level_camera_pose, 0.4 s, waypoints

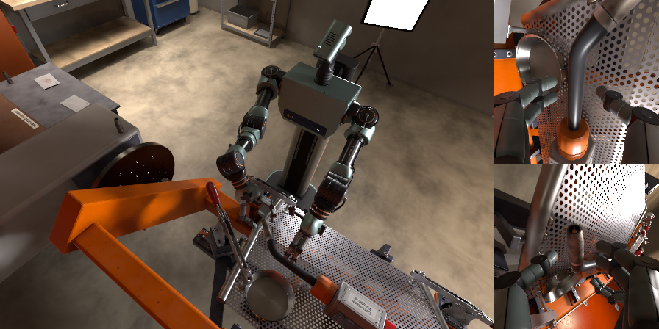R 111 832 426, 51 69 -51, 86 -46 24, 50, tips 0 -34 146, 12 33 147, -12 33 147. L 202 820 311, -40 75 -53, 43 66 61, 51, tips 0 34 145, 12 -34 147, -12 -34 147. Camera 1938, 5 78 63, 100 -7 0
R528708357551569449586454524050t500500500i500500500m500500500 L551705328460575447543566561051t500500500i500500500m500500500

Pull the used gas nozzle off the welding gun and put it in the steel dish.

R531713352550569448586455523035t500509500i500492500m500492500 L548711323460575447543566561036t500492500i500508500m500508500
